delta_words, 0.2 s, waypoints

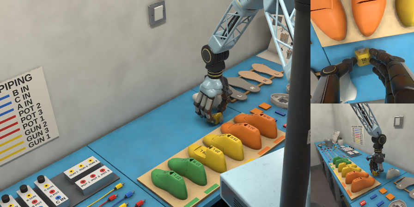R 158 1027 1544, -3 100 -1, -88 -3 -48, 34, tips 0 -26 176, 30 27 181, 0 31 180, -30 44 178. Camera 1067, -5 53 85, 100 9 0

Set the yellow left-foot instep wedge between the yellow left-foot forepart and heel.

R up 3 away 1 close 15t500514495i500492498m500489497r500500500
